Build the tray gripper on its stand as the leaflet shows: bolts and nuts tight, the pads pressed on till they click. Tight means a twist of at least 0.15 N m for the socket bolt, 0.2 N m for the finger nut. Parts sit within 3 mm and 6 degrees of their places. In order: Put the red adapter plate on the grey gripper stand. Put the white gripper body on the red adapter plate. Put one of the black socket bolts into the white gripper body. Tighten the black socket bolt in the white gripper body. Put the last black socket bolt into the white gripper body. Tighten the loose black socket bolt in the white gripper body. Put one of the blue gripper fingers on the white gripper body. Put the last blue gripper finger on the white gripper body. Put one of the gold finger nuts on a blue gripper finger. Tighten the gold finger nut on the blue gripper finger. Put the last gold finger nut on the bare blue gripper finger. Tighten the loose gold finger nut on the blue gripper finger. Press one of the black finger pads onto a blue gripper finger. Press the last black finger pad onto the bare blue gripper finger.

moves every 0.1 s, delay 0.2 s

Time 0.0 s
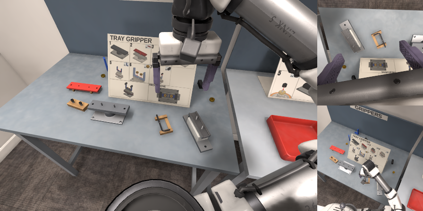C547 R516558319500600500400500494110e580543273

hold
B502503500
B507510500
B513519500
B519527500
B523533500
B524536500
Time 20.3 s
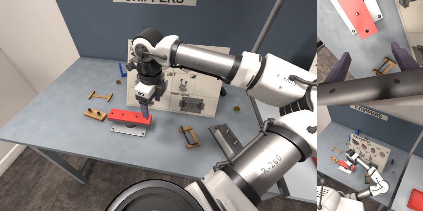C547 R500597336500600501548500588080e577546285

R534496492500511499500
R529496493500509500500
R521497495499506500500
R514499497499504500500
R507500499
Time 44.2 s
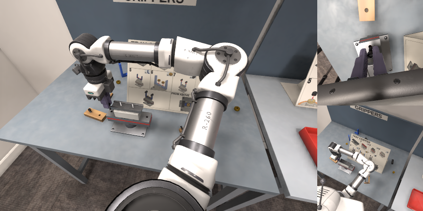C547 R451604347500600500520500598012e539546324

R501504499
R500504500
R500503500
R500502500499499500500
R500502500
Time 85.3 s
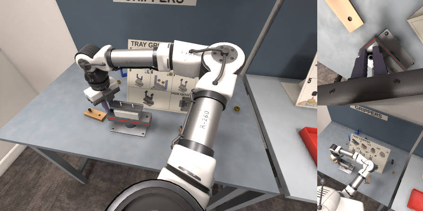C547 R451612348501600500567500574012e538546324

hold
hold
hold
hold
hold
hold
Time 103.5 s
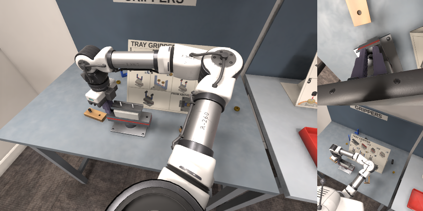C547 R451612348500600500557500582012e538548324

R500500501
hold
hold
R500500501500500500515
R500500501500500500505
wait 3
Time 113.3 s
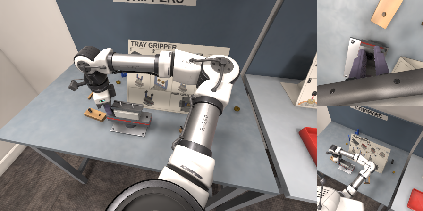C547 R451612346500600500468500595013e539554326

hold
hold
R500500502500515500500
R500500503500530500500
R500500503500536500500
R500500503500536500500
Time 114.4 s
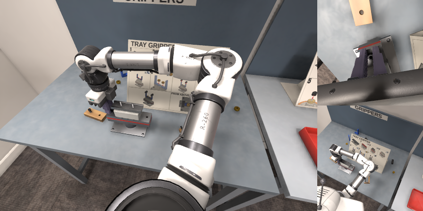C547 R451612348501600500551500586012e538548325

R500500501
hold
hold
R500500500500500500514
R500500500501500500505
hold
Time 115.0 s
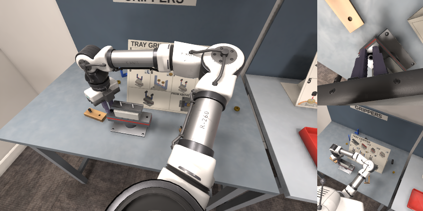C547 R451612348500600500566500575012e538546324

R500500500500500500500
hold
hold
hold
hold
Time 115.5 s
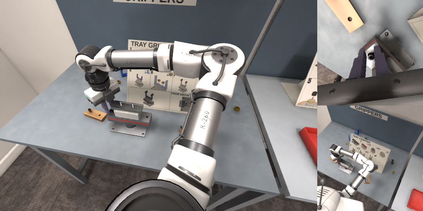C547 R451612348500600500566500575017e538546324

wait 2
R499500499500481500500
R498499498500461500500
R499500498500453500500
R500500498500453500500
R500500498500453500500
R500500498500456500500
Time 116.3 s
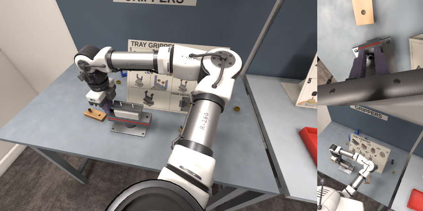C547 R451612347500600500511500599017e539551325

R500500498500472500500
R501500499500489500483
hold
hold
hold
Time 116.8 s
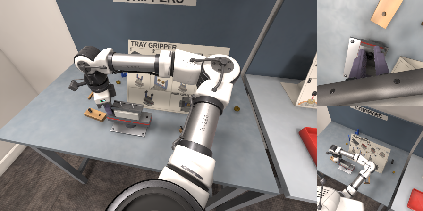C547 R451612346500600500468500595014e539554326

hold
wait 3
R499500502500515500500
R499500503500530500500e497496500
R499500504500536500500
R499500504500536500500
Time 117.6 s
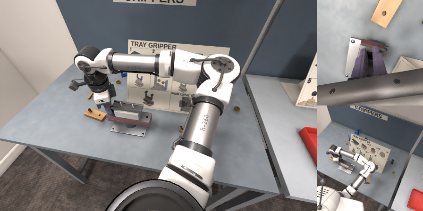C547 R451612347500600500488500599012e539553326

R499500504501536500500
R500500504501536500500
R500500503501536500500
R501500503501534500500
R500500502501522500500
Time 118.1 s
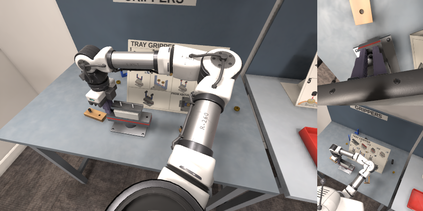C547 R451612348501600499551500586012e538548325

hold
hold
hold
R499500501501501500515
R499500501501501500505
hold
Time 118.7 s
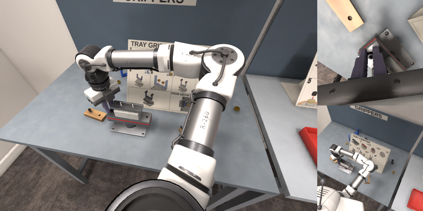C547 R452612348501600500566500575012e538547324

R500500501500500500500
hold
hold
hold
hold
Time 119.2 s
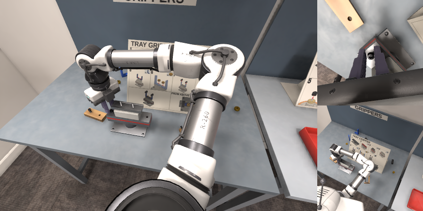C547 R452612348501600500566500575017e538547324

R499500500500481500500
R498500499500461500500
R498501497500453500500
R499500497500453500500
R500500497500453500500
R500500498500456500500
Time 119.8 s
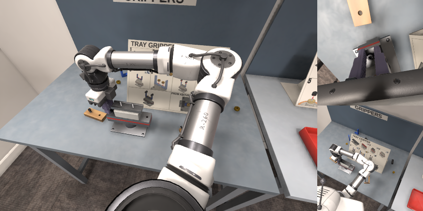C547 R451612347501600500511500599017e538551326

R500500498500472500500
R500500499500489500483
hold
hold
hold
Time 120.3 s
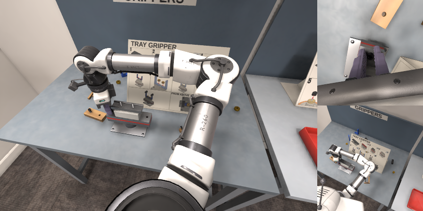C547 R451612346500600500468500595015e539554326

hold
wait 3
R500500502500515500500
R500500503500530500500
R500500504500536500500
R500501503500536500500
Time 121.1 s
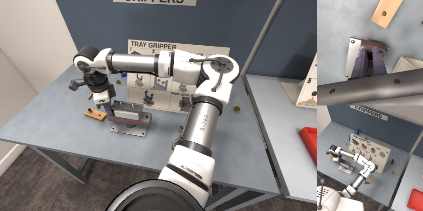C547 R451612346501600500488500599012e539553326

R501500503500536500500
R501500503501536500500
R501500502501536500500
R501500502501534500500
R501500501500521500500
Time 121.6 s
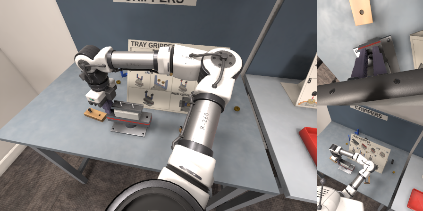C547 R451612348500600500551500586012e538548325

hold
R500500500500501500500
hold
hold
R500500500500500500514
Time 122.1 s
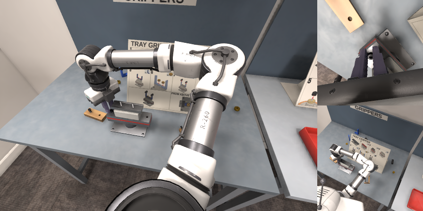C547 R451612348500600500567500575012e538546324

R500500500500500500505
hold
hold
hold
hold
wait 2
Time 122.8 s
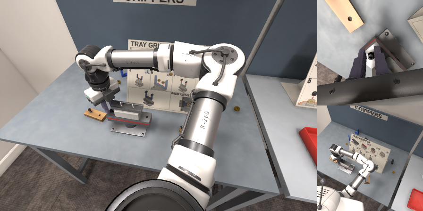C547 R451612348500600500567500575017e538546324

hold
R500500499500480500500
R499500498500461500500
R499500498500453500500
R499500498500453500500
R500500497500453500500
R500500497500456500500
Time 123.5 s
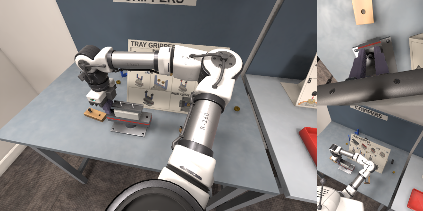C547 R451612347500600500510500599017e539551325

R500500498500472500500
R500500499500489500483
R500500500
hold
hold
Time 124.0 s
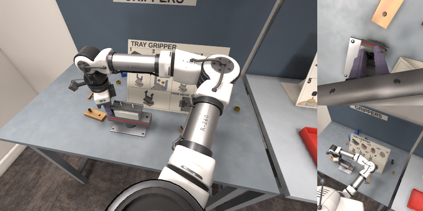C547 R451612346500600500468500595012e539554326

hold
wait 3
R500501502500515500500
R500501503500530500500e498497500
R500501503500535500500
R500501503500536500500
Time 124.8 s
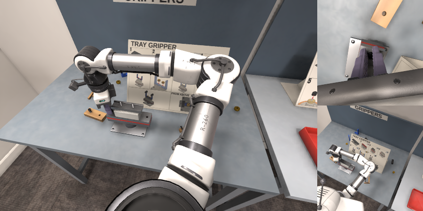C547 R451612346500600500482500598012e539553326

R500501503500536500500
R500501503500536500500
R501500503500536500500
R501500503500534500500
R501500502500521500500
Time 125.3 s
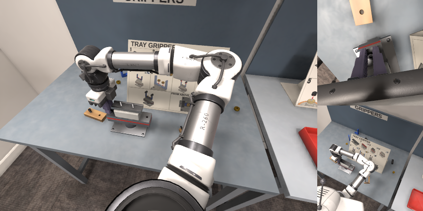C547 R451612348500600500551500586012e538549325

R500500501501508500500
hold
hold
R500500501500500500515
R500500501500500500505
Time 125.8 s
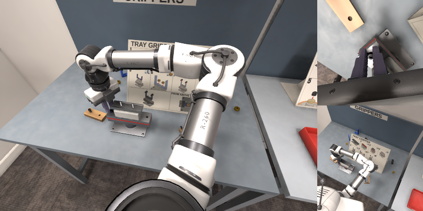C547 R451612348500600500566500575012e539547324

hold
hold
hold
hold
hold
hold
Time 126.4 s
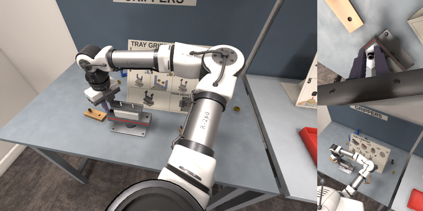C547 R451612348500600500566500575017e538547324

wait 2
R499500499500481500500
R499500498500462500500
R498500497500453500500
R499500497500453500500
R500501497500453500500
R500500498500456500500
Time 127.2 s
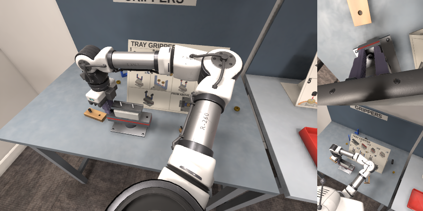C547 R451612347500600500519500598017e539552326

R500500498500472500500
R500500499500489500483
hold
hold
hold
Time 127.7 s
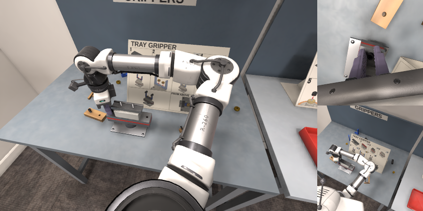C547 R451612346500600500468500595017e539555326

hold
hold
hold
hold
R500500502500515500500
R500501503500529500500
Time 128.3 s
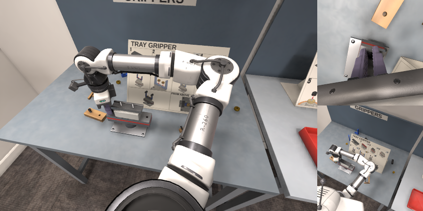C547 R451612346500600500468500595012e539555326

R500501504500535500500
R500501504500536500500
R500501504500536500500
R501501503501536500500
R501501503501536499500
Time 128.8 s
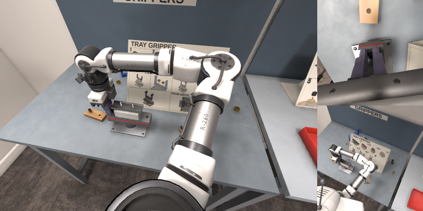C547 R451612347500600500533500594012e539551326

R501501503500534499500
R501500503500522500500
hold
hold
hold
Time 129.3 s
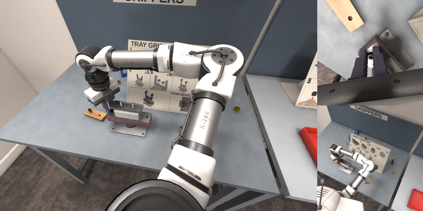C547 R451612348500600499566500575012e538547324

R500500500500500500500
hold
hold
hold
R500500500500500500514
R500500500500500500505
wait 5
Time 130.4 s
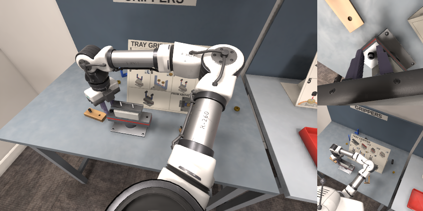C547 R451612348500600499566500575017e538547324

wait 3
R499500500501481500500
R499501499501461500500
R499501498500453500500
R500500497499453500500
R500500497500453500500
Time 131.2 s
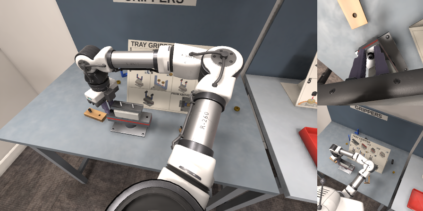C547 R451612348500600500527500596017e538550325

R500500497500456500500
R500500498500472500500
R500500500500489500483
hold
R500500500
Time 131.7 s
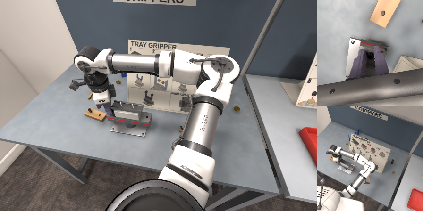C547 R451612346500600500468500595017e539554326

hold
hold
hold
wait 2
R499500502500515500500
R499500503500530500500
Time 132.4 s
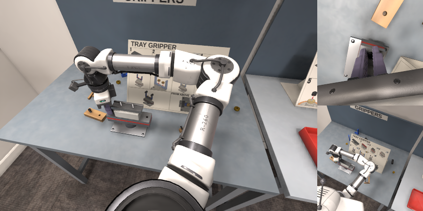C547 R451612346501600500470500595012e539554326

R499500503500536500500
R499500503500536500500
R500500503501536500500
R500500503501536500500
R500500503501536500500
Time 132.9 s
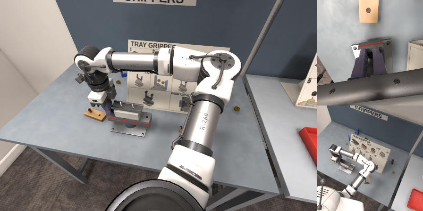C547 R451612347501600500533500594012e538550325

R500501502501534500500
R500501502501522500500
hold
hold
hold
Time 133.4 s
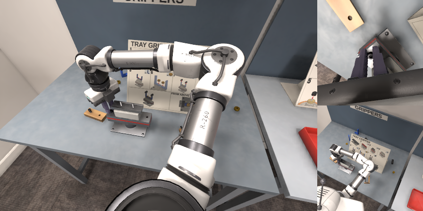C547 R452612348501600500566500575012e538546324

R500500500500500500500
hold
hold
hold
R500500500500500500514
R500500500500500500505
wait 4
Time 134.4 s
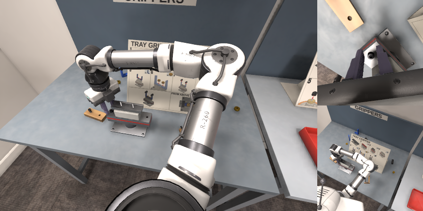C547 R452612348501600500566500575017e538546324

hold
hold
R499500500500481500500
R498500499500461500500
R498501498500453500500
R499500498500453500500
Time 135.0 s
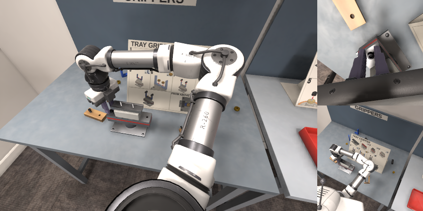C547 R451612348501600500544500590017e538548325

R500500497500453500500
R500500497500456500500
R501500498500472500500
R500500500499489500483
hold
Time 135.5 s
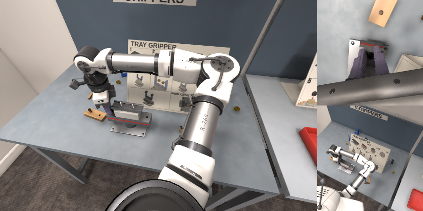C547 R451612346500600500470500595017e539554326

hold
hold
hold
hold
hold
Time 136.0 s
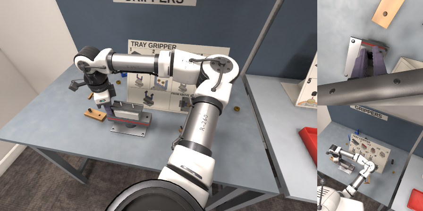C547 R451612346501600499468501595012e539554326

hold
R499500502501515500500
R499500503501530500500
R500500504501536500500
R500500504501536500500
R500500504501536500500
R500501504501536500500
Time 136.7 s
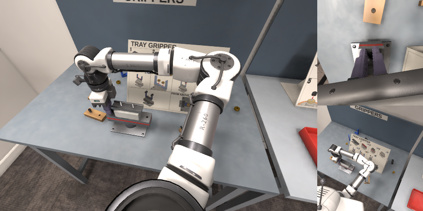C547 R451612347501600499520501598012e538551326

R501501503501536500500
R501501503501534500500
R501501502501522500500
hold
hold
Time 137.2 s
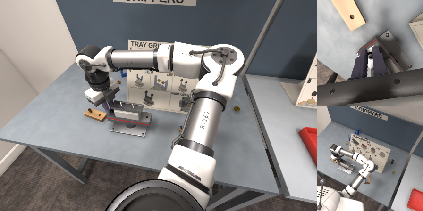C547 R451612348500600500566500575012e538546324

R500501501500501500500
R500501501500501500514
R500501501500500500505
hold
hold
hold
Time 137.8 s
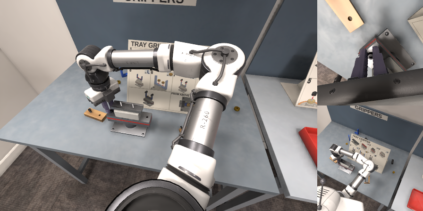C547 R451612348500600500566500575012e538546324

hold
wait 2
R499501499500481500500
R499501498500462500500
R498501497500453500500
R499501497500452500500
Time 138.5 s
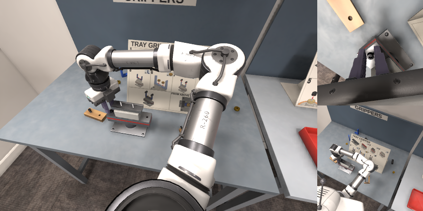C547 R451612348500600500551500586017e538548325

R499500497500452500500
R500500497500456500500
R500500499500472500500
R500500500500490500483
R500500500
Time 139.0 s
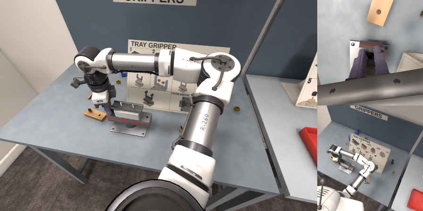C547 R451612346500600500472500596017e539554326

hold
R500500501500500500500
hold
hold
R500500502500515500500
R500501503500530500500
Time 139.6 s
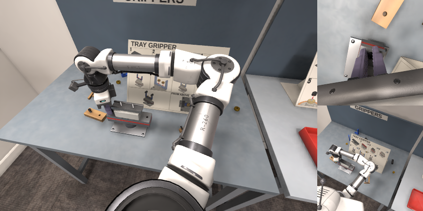C547 R451612346500600500468500595011e539554326

R500501503500536500500
R500501503501536500500
R500501503500536500500
R500501503500535500500
R501501502500527499500e499496499
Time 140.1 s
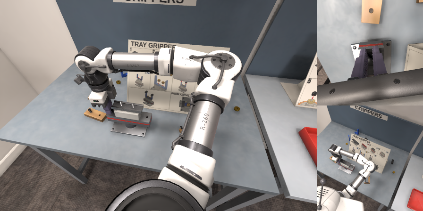C547 R451612347500600500526500597012e539550325

R501501502500518499500
R502500501500514500500
R502500501500513500500
R502500500500513499500
R502500500500512499500
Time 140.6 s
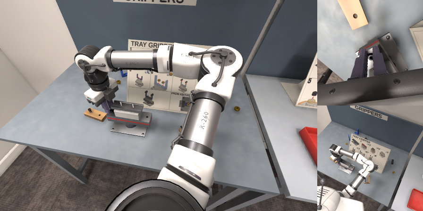C547 R451612348500600500558500582012e538547324

R502500499500507499500
hold
hold
R500500500500500500500
hold
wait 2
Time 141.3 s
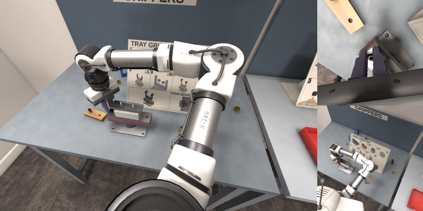C547 R451612349500600500566500575011e538547324

R500500500
hold
hold
hold
R500500500500500500514
R500500500500500500506
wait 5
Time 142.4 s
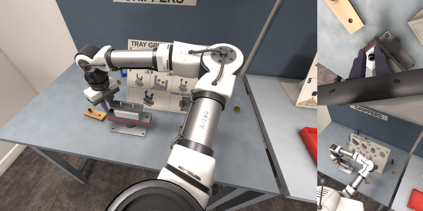C547 R451612349500600500566500575017e538547324

hold
R501500498500481500500
R501501496499461499500
R501501496499453499500
R500501497500453500500
R500500497500453500500
R500500498500456500500
